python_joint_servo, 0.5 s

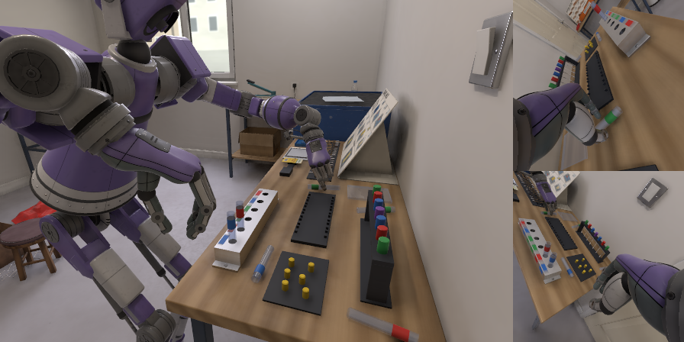R joints 97 101 -61 138 -88 54 -171, 376 -286 984, 0 0 -100, 87 50 0, 19, tips 15 30 125, 21 64 125, 4 64 125, -12 64 122. L joints 64 65 -43 102 90 -52 -64, 518 265 822, 33 7 -94, -21 98 0, 14, tips 15 -26 124, 15 -67 126, 6 -43 74, -10 -40 66. Torso joints 380. Base. Camera 588 -564 1190, -31 88 -37, 95 32 -2
right.servo_j([1.698, 1.771, -1.068, 2.404, -1.535, 0.946, -2.979])
right.gripper.move(0.019)
right.move_thumb(0.015, 0.030, 0.125)
right.move_index(0.021, 0.064, 0.125)
right.move_middle(0.004, 0.064, 0.125)
right.move_ring(-0.012, 0.064, 0.122)
left.servo_j([1.118, 1.126, -0.746, 1.772, 1.562, -0.910, -1.118])
left.gripper.move(0.014)
left.move_thumb(0.015, -0.026, 0.124)
left.move_index(0.015, -0.067, 0.126)
left.move_middle(0.006, -0.043, 0.074)
left.move_ring(-0.010, -0.040, 0.066)
torso.move(0.380)
base.move(0.000, 0.000, 0.000)

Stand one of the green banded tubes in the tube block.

right.move_thumb(0.015, 0.029, 0.125)
left.servo_j([1.111, 1.116, -0.748, 1.755, 1.568, -0.907, -1.132])
left.gripper.move(0.009)
left.move_thumb(0.015, -0.031, 0.124)
left.move_index(0.016, -0.061, 0.126)
left.move_middle(0.007, -0.043, 0.074)
